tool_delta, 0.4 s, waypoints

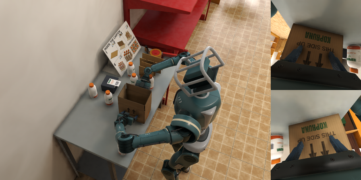R 13 1479 1125, -32 58 -75, 92 0 -39, 88. L -53 1478 966, 32 57 76, -92 0 39, 88. Base. Camera 2432, -1 78 63, 100 1 0

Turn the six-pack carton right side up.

R493501487500503500503 L495499486500503500503 B500500500
